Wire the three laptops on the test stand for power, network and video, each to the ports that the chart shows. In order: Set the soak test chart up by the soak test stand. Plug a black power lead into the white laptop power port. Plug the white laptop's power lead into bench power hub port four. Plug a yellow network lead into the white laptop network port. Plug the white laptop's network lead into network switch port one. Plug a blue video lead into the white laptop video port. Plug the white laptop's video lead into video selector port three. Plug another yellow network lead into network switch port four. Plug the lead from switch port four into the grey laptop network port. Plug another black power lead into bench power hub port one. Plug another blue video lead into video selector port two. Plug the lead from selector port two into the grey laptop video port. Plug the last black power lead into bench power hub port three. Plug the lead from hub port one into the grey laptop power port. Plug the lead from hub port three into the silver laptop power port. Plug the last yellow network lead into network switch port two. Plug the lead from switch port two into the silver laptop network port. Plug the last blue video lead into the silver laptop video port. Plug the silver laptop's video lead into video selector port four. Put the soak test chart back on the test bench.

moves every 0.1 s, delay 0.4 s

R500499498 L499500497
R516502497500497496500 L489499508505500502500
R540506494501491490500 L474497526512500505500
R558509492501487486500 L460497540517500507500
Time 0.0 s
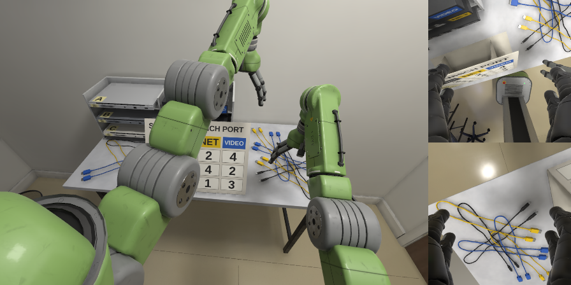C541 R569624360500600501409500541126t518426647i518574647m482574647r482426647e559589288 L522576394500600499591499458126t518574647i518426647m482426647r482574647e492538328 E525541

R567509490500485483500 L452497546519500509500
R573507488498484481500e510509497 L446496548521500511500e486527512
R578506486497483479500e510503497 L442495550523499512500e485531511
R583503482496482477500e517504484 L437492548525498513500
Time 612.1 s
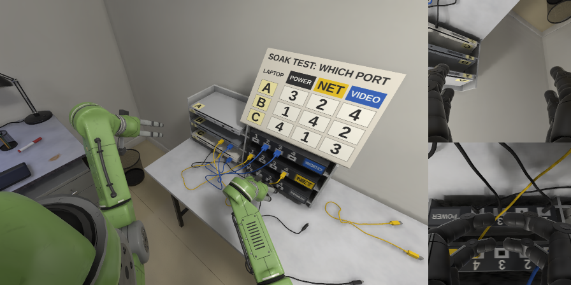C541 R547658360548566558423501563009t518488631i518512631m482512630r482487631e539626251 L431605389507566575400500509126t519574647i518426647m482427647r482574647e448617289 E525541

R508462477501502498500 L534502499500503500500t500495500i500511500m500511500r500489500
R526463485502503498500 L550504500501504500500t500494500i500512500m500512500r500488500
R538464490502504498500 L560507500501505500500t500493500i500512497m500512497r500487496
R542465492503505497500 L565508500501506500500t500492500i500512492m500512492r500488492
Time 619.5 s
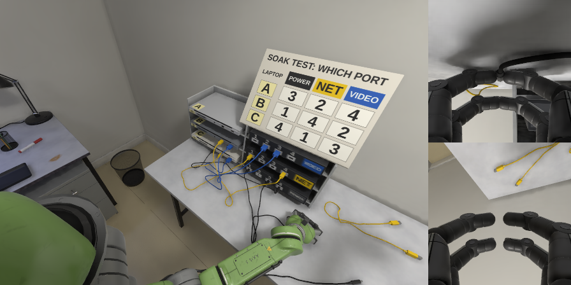C541 R646609290553579532449500586009t518488631i518512631m482512630r482487631e568610234 L590679334562561550438499578005t518511630i518489630m482495629r482505629e481640270 E525541

L499484499t500492496i500512493m500510494r500491495
L499485499t500494497i500510495m500507496r500493497
L499490499r500493496
Lt500494496
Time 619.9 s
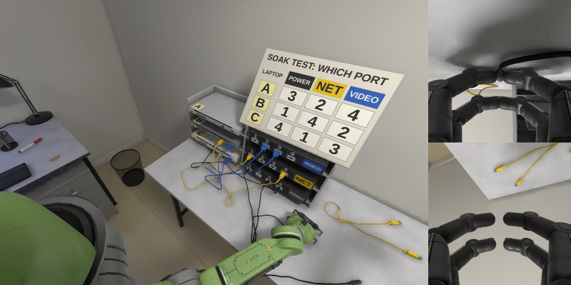C541 R646609290553579532449500586009t518488631i518512631m482512630r482487631e568610234 L590679334562561550438499578005t519511630i518489630m482495629r482505629e480640269 E525541

hold
hold
L495496505
L489492511
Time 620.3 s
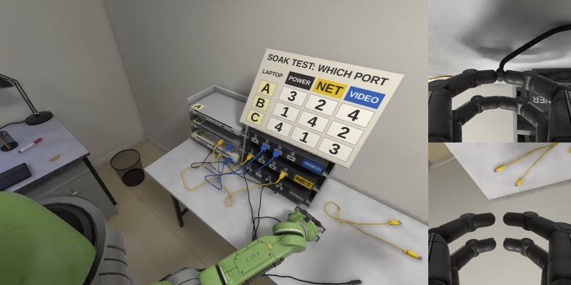C541 R646609290553579532449500586009t518488631i518512631m482512630r482487631e568610234 L590672334562561550438499578005t519511631i518489631m482494630r482505629e481639269 E525541

L480487520
L473482527500499500500
L469479532
L469476534500499500500t500493496i500511494m500509495r500492495
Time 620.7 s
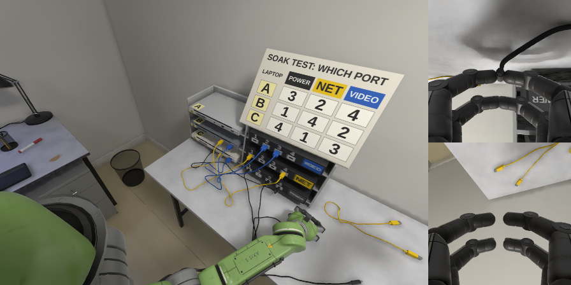C541 R646609290553579532449500586009t518488631i518512631m482512630r482487631e568610234 L590672334562561550438499578005t519511630i518489631m482494630r482505629e480639269 E525541

L469473527t500494496i500510494m500508495r500493496
L469468517500498500500t500493496i500511494m500509495r500492495
L470463504500497501500
L471457494500497501500t500491495i500514492m500512493r500489494
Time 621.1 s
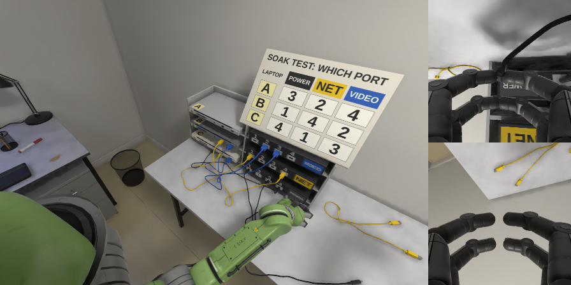C541 R646609290553579532449500586009t518488631i518512631m482512630r482487631e568610234 L581666343561561550437499578005t519511630i518489631m482494630r482505629e476638271 E525541

L472455489500497501500t500490494i500516491m500514492r500487492
L472456489499497501500t500489493i500517489m500515490r500485491
L470462495499497500500t500487492i500519487m500517488r500484489
L468470503499497500500t500486491i500521486m500518487r500482488
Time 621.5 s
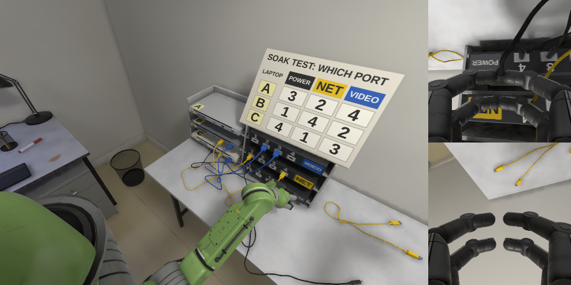C541 R646609290553579532449500586009t518488631i518512631m482512630r482487631e568610234 L566652353560561551436499577005t519511630i518490631m482494630r482505629e472636271 E525541

L465484514499498501500
L462495524500498501500
L459502530500498500500t500488492i500519488m500516489r500484490
L458504531500498500500t500492495i500514492m500511493r500490494
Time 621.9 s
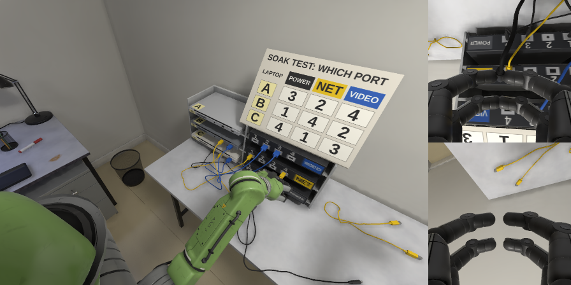C541 R646609290553579532449500586009t518488631i518512631m482512630r482487631e568610234 L554634350558562553433499574005t519511631i518490631m482495630r482505629e468633269 E525541

L458505532500497501500t499494496i500511494m500508495r500492496
L459505532500497501500
L458506532t500493495i500512493m500510494r500491495
L458506531500498500500t500493496i500511494m500509495r500492495
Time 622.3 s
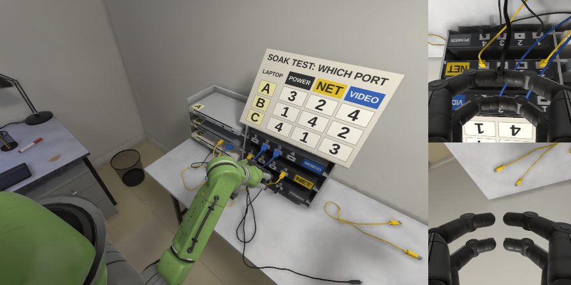C541 R646609290553579532449500586009t518488631i518512631m482512630r482487631e568610234 L538630359556562554431499572005t519510631i518489631m482495630r482505629e466632269 E525541

L458506531500497500500i500512493m500510494r500491495
L458505532500497501500i500511494m500509495r500492495
L458505532500497501500i500512493m500510494r500491495
L459505533t500491494i500514491m500512492r500489493
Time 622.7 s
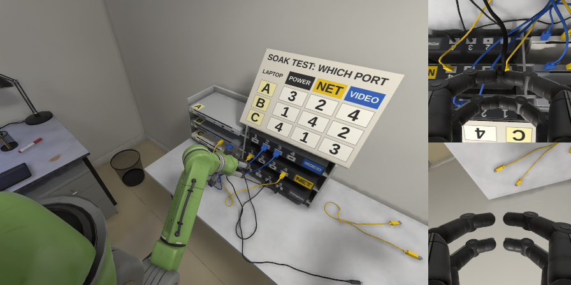C541 R646609290553579532449500586009t518488631i518512631m482512630r482487631e568610234 L521633373554563555429499570005t518511631i518489631m482494630r482505630e464631274 E525541

L459505532500497500500t500493496i500512493m500510494r500491495
L459505531t500491495i500514492m500512493r500489494
L464506531500497501500t500490494i500516490m500514491r500487492
L472508532t501489492i500518488m500515489r500486490
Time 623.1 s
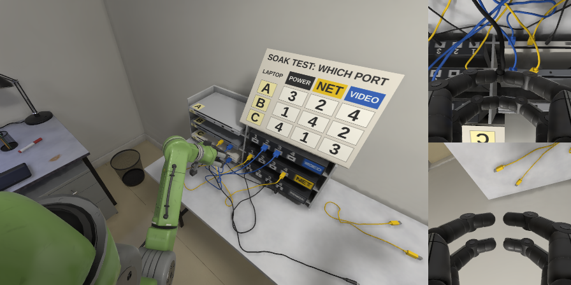C541 R646609290553579532449500586009t518488631i518512631m482512630r482487631e568610234 L505635385553563557427499568005t518510631i518489631m482494630r482505630e462630282 E525541

L489514533501498500500t501488492i500520487m500517488r500484489
L506519533502499499500t500486490i500521485m500519486r500482487
L519522532502499499500
L524521529
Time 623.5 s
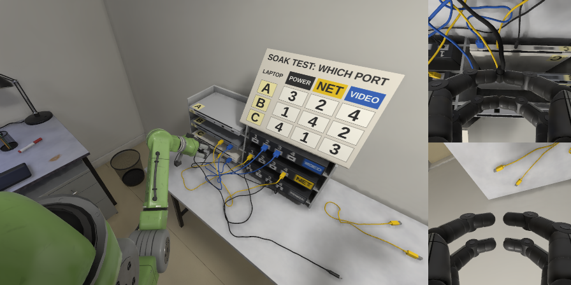C541 R646609290553579532449500586009t518488631i518512631m482512630r482487631e569610234 L486638401551564558425500566005t518510631i518489631m482495630r482505630e457628292 E525541

L520516521502499500500m500518487
L514510512
L507505504
L503501500t500488492i500519487m500516489r500484490
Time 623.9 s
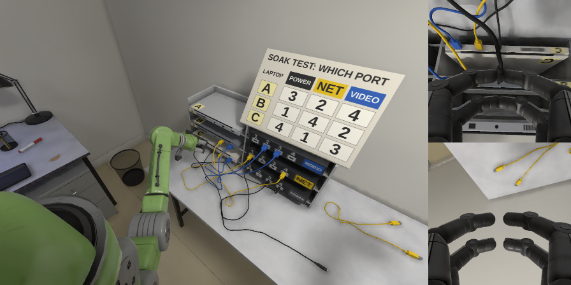C541 R646609290553579532449500586009t518488631i518512631m482512630r482487631e569610234 L485645414551563559424500565005t519510631i518489631m482495630r482505629e457626303 E525541

Lt500492495i500514492m500511494r500490494
Lt500494496i499511493m500508495r500492495
hold
Li499511493r500492495
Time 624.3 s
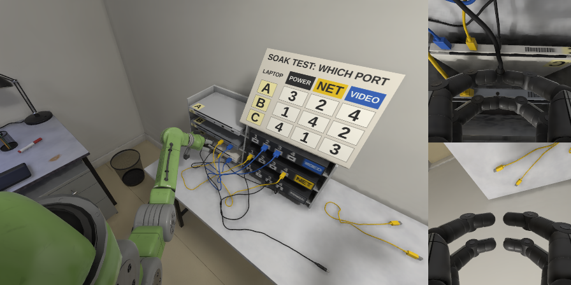C541 R646609290553579531449500586009t518488631i518512631m482512630r482487631e568610233 L492652422551562560424500565005t518510631i518489631m482495630r482505629e459625307 E525541

L501499499m500509495
L501499498
hold
hold
hold
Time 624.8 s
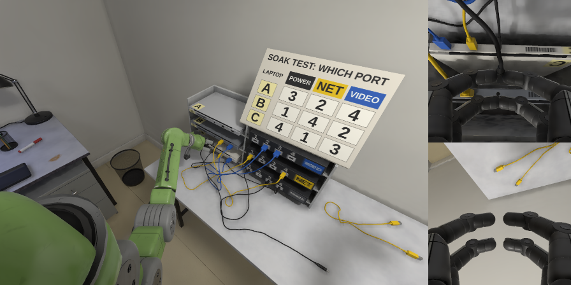C541 R646609290553579531449500586009t518488631i518512631m482512630r482487631e568610233 L492652422551562560424499565005t518511631i518490631m482495630r482505630e459625307 E525541

hold
hold
hold
hold
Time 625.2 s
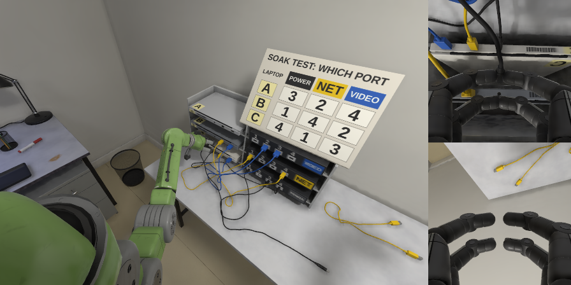C541 R646609290553579532449500586009t518488631i518512631m482512630r482487631e568610234 L493652422551562561424499564005t518511631i518490631m482495630r482505630e460625307 E525541

hold
hold
hold
Li499511493
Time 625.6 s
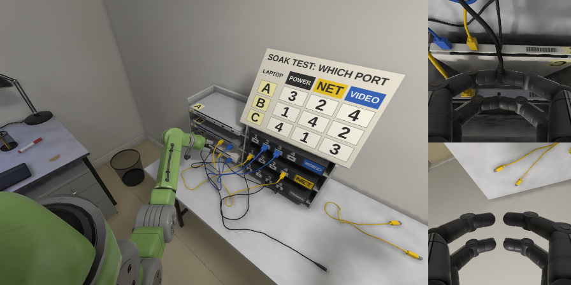C541 R646609290553579531449500586009t518488631i518512631m482512630r482487631e568610233 L493652422551562560424499564005t518511631i518490631m482495630r482505630e460625307 E525541

Li499511493
Li499511493
Li499511493
Li499511493
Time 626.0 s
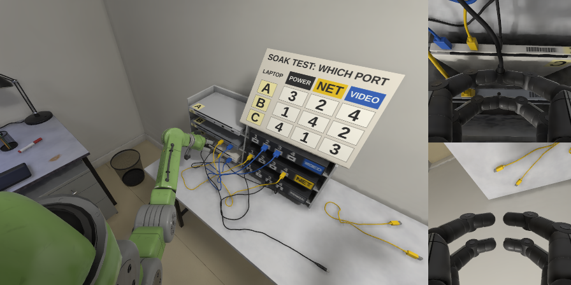C541 R646609290553579531449500586009t518488631i518512631m482512630r482487631e568610233 L493652422551562560424499564005t518511631i518490631m482495630r482505630e460625307 E525541

Li498511493
Li498511493
Li498511493
Li498511493
Li498511494
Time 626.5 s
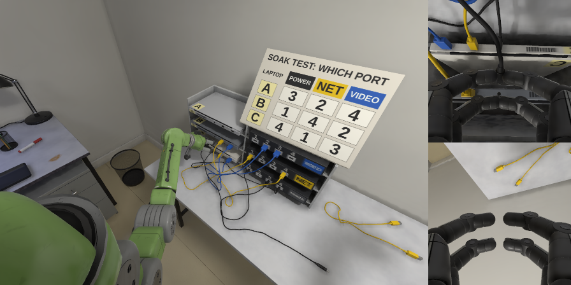C541 R646609290553579531449500586009t518488631i518512631m482512630r482487631e568610233 L493652422551562560424499564005t518511631i518490631m482495630r482505630e460625307 E525541

L501498500i498511493
L503497502501501499500i498511493
L505496505i498511493
L507495508501502499500i498511493
L509493509501502499500i498511493
L509493508501501499500i498511493
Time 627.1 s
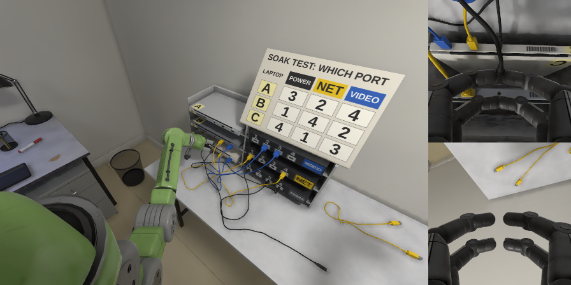C541 R646609290553579531449500586009t518488631i518512631m482512630r482487631e568610233 L493651422551562560424499565005t518511631i518490631m482495630r482505630e460625307 E525541

L507494506i498511493
L505496504i498511493
Li498511493
L501498500i498511493
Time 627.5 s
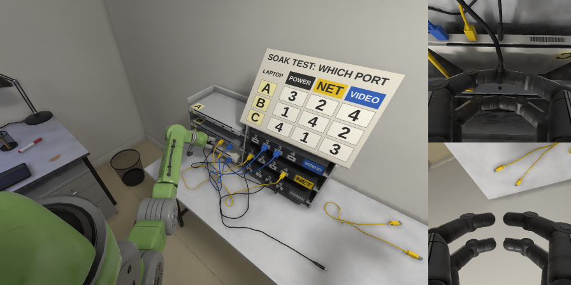C541 R646609290553579531449500586009t518488631i518512631m482512630r482487631e568610233 L496649426553560560425500567005t518511631i518490631m482495630r482505630e460623311 E525541

Li498511493
L500499499i498511493
Li498511493
Li498511493
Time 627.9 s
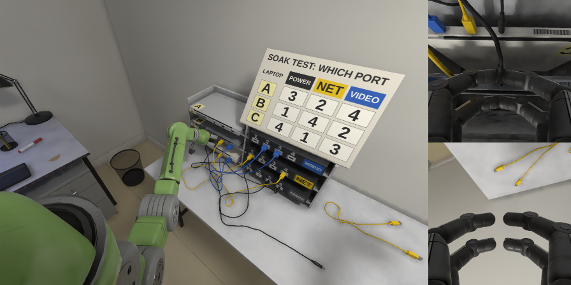C541 R646609290553579532449500586009t518488631i518512631m482512630r482487631e568610233 L498648428553559560425500566005t518511631i518490631m482495630r482505630e461622313 E525541

Li498511493
Li497511493
Li497511493
Li497511493
Li497511493
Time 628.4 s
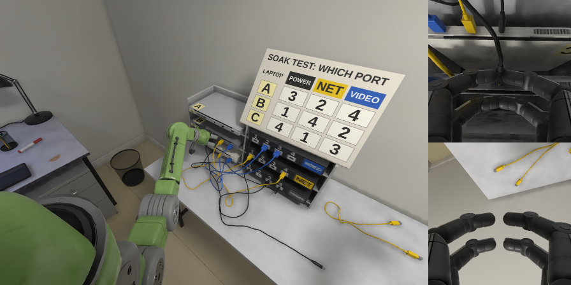C541 R646609290553579531449500586009t518488631i518512631m482512630r482487631e568610233 L498648428553559560425500566005t518511631i518490631m482495630r482505630e461621313 E525541

Li497511493
Li497511493
Li497511493
Li497511493
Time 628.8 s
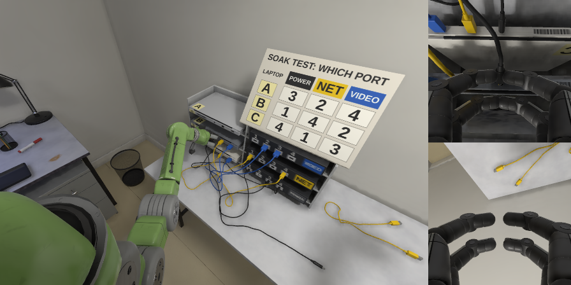C541 R646609290553579531449500586009t518488631i518512631m482512630r482487631e568610233 L498648428553559560425500566005t518511631i518490631m482495630r482505630e461621313 E525541

Li497511493
Li497511493
Li497511493
Li497511493
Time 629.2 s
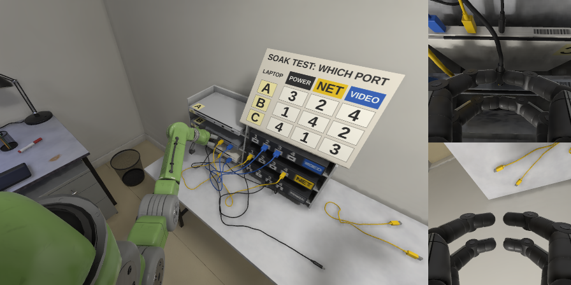C541 R646609290553579531449500586009t518488631i518512631m482512630r482487631e568610233 L498648428553559560425500566005t518511631i518490631m482495630r482505630e461621313 E525541

Li497511493
Li497511493
Li497511493
Li497511493
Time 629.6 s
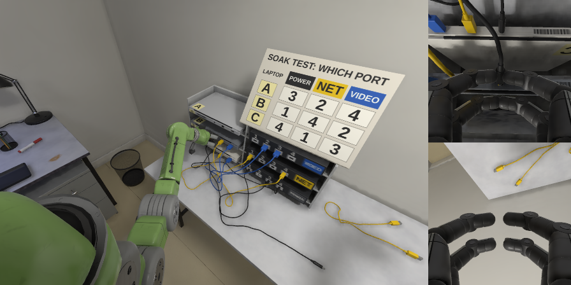C541 R646609290553579531449500586009t518488631i518512631m482512630r482487631e568610233 L498648428553559560425500566005t518511631i518490631m482495630r482505630e461621313 E525541

Li497511493
Li497511493
L500497501500501500500i497511493
L501494503500502501500i496511493
L502493504500502501500i496511493
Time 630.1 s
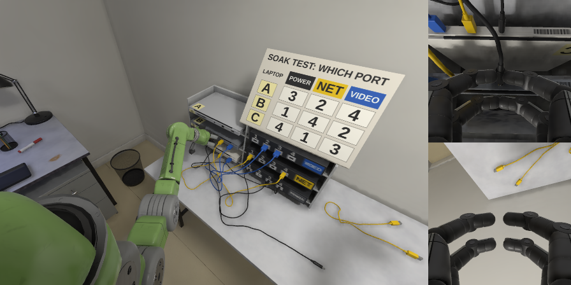C541 R646609290553579531449500586009t518488631i518512631m482512630r482487631e568610233 L498648428553559560425500566005t518511631i518490631m482495630r482505630e461621313 E525541

L502496502t501493496i496511493
L502497502i496512493m500510494r500491495
L503497502t500491495i496514492m500512493r500489494
L503498503t500490494i496516490m500514491r500487492
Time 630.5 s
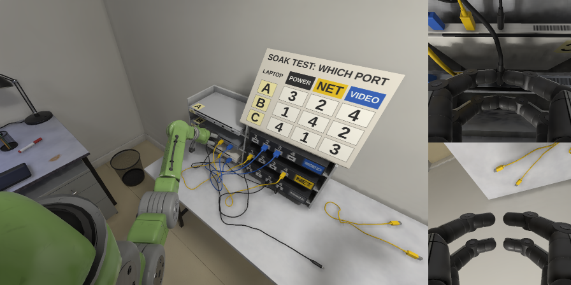C541 R646609290553579532449500586009t518488631i518512631m482512630r482487631e568610233 L499647429554560560426499567005t518511631i518490631m482495630r482505630e461620314 E525541

L504497503t500489492i497517488m500515489r500485490
Lt500487491i497519487m500517488r500484489
L502496501t500486490i497520486m500519486r500482487
Li497520486
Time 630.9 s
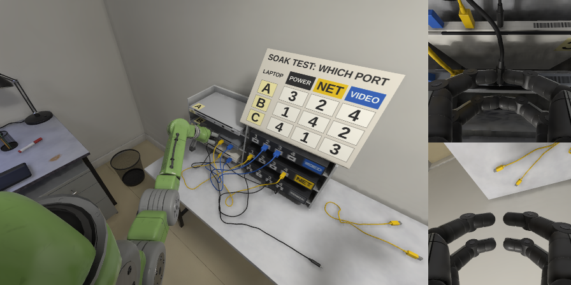C541 R646609290553579532449500586009t518488631i518512631m482512630r482487631e569610234 L500647430554560559427499568005t519511631i518490631m482495630r482505630e462619316 E525541

Li497520486
Lt499486490i497520487m500518487
Li497520487
Li497520487
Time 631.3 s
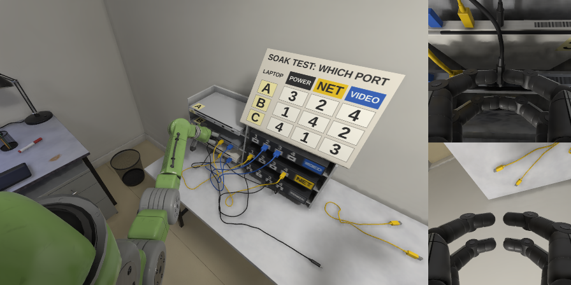C541 R646609290553579531449500586009t518488631i518512631m482512630r482487631e569610234 L500647431554560559427499568005t519511631i518490630m482495630r482505629e462619317 E525541

Li497520487
Li497520487
L501497500i497520487
L499497498i497520487
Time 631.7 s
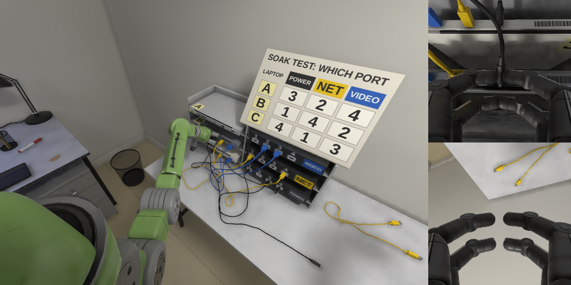C541 R646609290553579531449500586009t518488631i518512631m482512630r482487631e569610233 L500647431554560559427499568004t519511631i518490630m482495630r482505629e462619316 E525541

L496498495500500500500i497520487
L493503492499500501500t500488491i497518488m500516489r500484489
L492507491498500502500t500492494i497513493m500511493r500490494
L493508492497500503500t500493495i497510494m500508495r500492495
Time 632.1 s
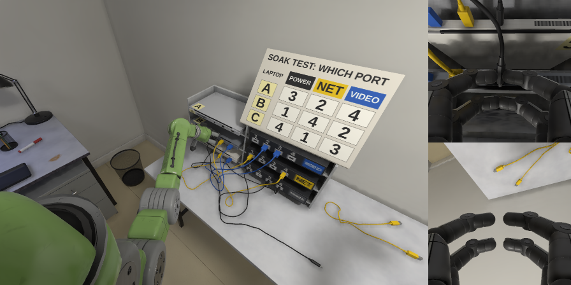C541 R646609290553579531449500586009t518488631i518512631m482512630r482487631e569610233 L500647431554560559427499568004t519510631i518490631m482495630r482505629e462619317 E525541

L495506494498500502500i497510494
L498503497499500501500i497510494
L499501498i497510494
Li497510494
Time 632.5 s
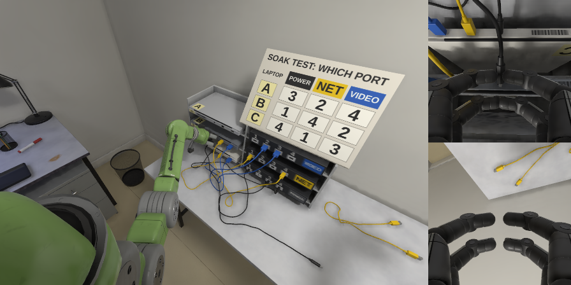C541 R646609290553579532449500586009t518488631i518512631m482512630r482487631e568610233 L497649428553562558427499568004t519510631i518490631m482495630r482505630e461620315 E525541

Li497510494
Li497510494
L500499499i497510494
L503499501i497510494
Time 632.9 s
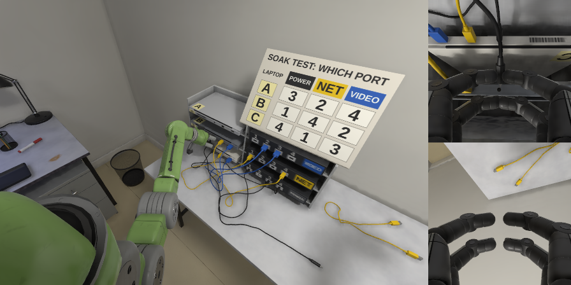C541 R646609290553579531449500586009t518488631i518512631m482512630r482487631e568610233 L496650427552564557427499568004t519510631i518490631m482495630r482505630e461620314 E525541

L506499503i497510494
L508498504500501500500i497510494
L510497505i497511494
L509496505
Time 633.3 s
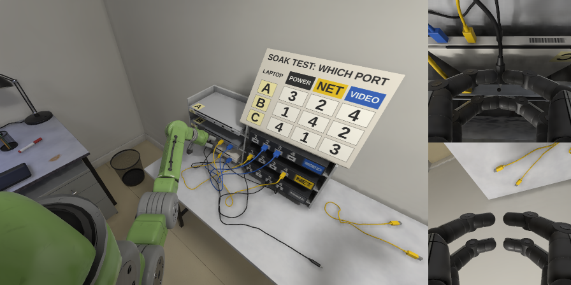C541 R646609290553579532449500586009t518488631i518512631m482512630r482487631e568610233 L496650427552564557427499568004t519510631i518490631m482495630r482505630e461620314 E525541

L507495505500500500500
L506496504t500492495i500513492m500511493r500489494
L505497503t500490494i500515491m500513492r500487493
L505498502t499489493i500517489m500515490r500486491
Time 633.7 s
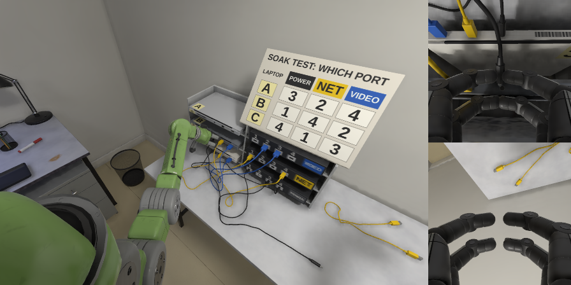C541 R646609290553579531449500586009t518488631i518512631m482512630r482487631e568610233 L500650429552564556427499569004t519510631i518490631m482495630r482505630e462619316 E525541

L505498501t499488492i500519487m500517489r500484490
Lt500486491i500521486m500518487r500483488
Lt500485490i500521485m500519487r500482488
hold
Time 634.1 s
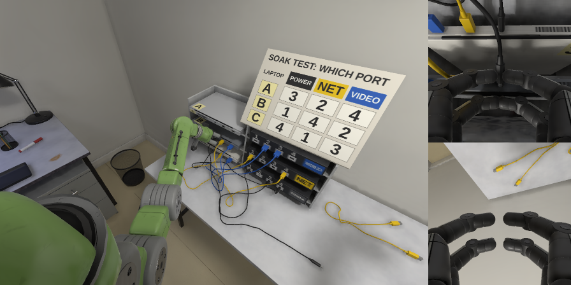C541 R646609290553578532449500586009t518488631i518512631m482512630r482487631e569610234 L502649431553564556428499569005t519510631i518490631m482495630r482505629e464617319 E525541

hold
hold
L508496502
L510494503
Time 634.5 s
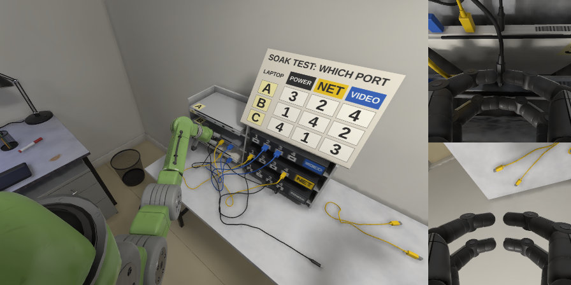C541 R646609290553579531449500586009t518488631i518512631m482512630r482487631e569610234 L501649431552564556428499569004t518511631i518490631m482495630r482505629e464617319 E525541

L511493504
L511493504
L509496502t500489493i500514491m500519487r500481488
L504499501i500515490m500520486r500480487
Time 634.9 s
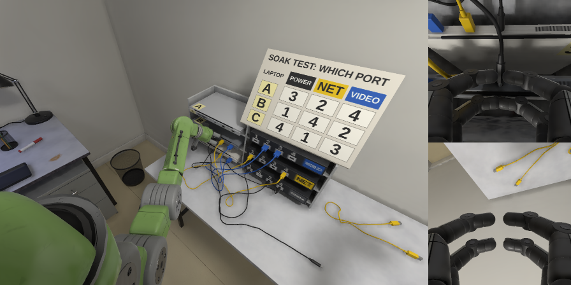C541 R646609290553578532449500586009t518488631i518512631m482512630r482487631e569610234 L502649431552565556427499569004t518511632i518490631m482495630r482505629e464617319 E525541

L503499501
L504500502
hold
hold
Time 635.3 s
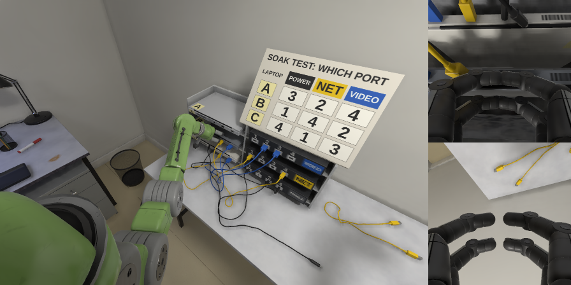C541 R646609290553579531449500586009t518488631i518512631m482512630r482487631e568610233 L504647432552564556428499569000t518506628i518496628m482495630r482505630e464615320 E525541

hold
L503501501t500487491i500519486m500524481r500477482
L503502501i500520485m500525480r500476481
L504503502t500486491i500521485
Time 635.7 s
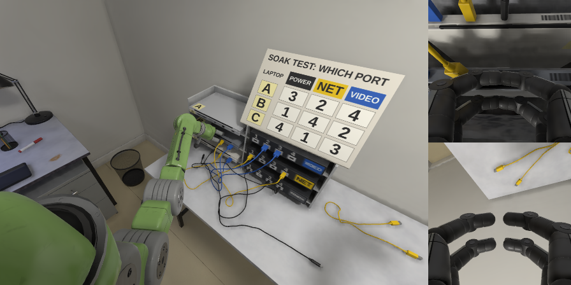C541 R646609290553579532449500586009t518488631i518512631m482512630r482487631e569610234 L505647433552564556427500569000t518506628i518496628m482495630r482505630e465614321 E525541

L506502503m500526479r500475480
L507502504t501486490i500522484r500475479
L508502505i500522483m500527478r500474478
L508501506
L509502506
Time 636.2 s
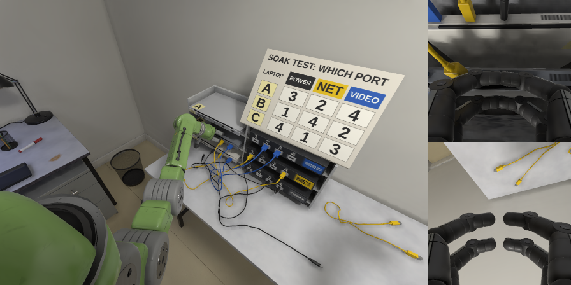C541 R646609290553579532449500586009t518488631i518512631m482512630r482487631e569610234 L504647434552564556427500569000t518505628i518496627m482495630r482505630e465614322 E525541

L509502508
L510503509
L511503509i500523485
L512504510
